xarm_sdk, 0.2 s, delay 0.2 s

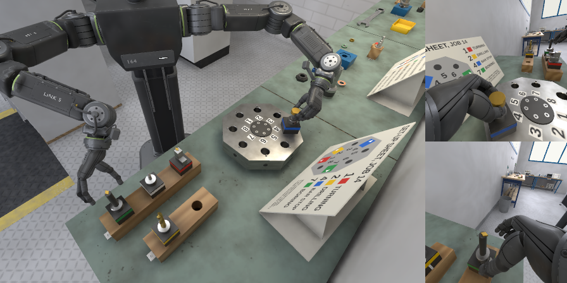R 616 -154 163, 47 30 -83, 53 -85 0, 68, tips 13 -1 104, 18 80 105, 3 80 105, -10 80 102, -24 81 89. L 442 482 151, -6 -58 -82, -97 23 -9, 14, tips 13 -27 104, 18 -55 105, 3 -52 106, -10 -47 102, -23 -49 92. Base. Camera 957 53 720, -62 15 -77, 23 97 1
right.set_servo_cartesian([616.0, -153.8, 162.8, 179.8, -33.9, 32.4])
right.set_gripper_position(722)
right.move_thumb(12.6, -1.1, 104.3)
right.move_index(17.7, 79.8, 105.0)
right.move_middle(3.4, 80.1, 105.2)
right.move_ring(-10.4, 80.4, 102.2)
right.move_little(-23.8, 81.4, 89.2)
left.set_servo_cartesian([442.0, 482.3, 151.0, -173.8, -34.9, -107.1])
left.set_gripper_position(147)
left.move_thumb(13.0, -27.1, 104.2)
left.move_index(17.6, -55.4, 105.3)
left.move_middle(3.5, -51.8, 105.6)
left.move_ring(-10.2, -47.1, 102.3)
left.move_little(-22.8, -48.8, 92.1)
base.move(0.0, 0.0, 0.0)

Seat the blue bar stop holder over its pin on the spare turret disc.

right.set_servo_cartesian([617.3, -153.4, 148.0, 179.9, -34.0, 32.3])
right.set_gripper_position(728)
right.move_thumb(12.8, -2.0, 104.1)
right.move_middle(3.4, 80.8, 105.2)
right.move_ring(-10.5, 80.2, 102.2)
right.move_little(-23.8, 81.6, 89.6)
left.set_servo_cartesian([441.6, 481.9, 148.8, -174.3, -35.0, -106.9])
left.set_gripper_position(0)
left.move_thumb(13.6, -32.1, 103.2)
left.move_index(17.7, -52.3, 105.3)
left.move_middle(3.5, -49.3, 105.1)
left.move_ring(-10.1, -46.7, 102.8)
left.move_little(-22.7, -48.8, 92.1)
base.move(0.0, -0.1, 0.0)
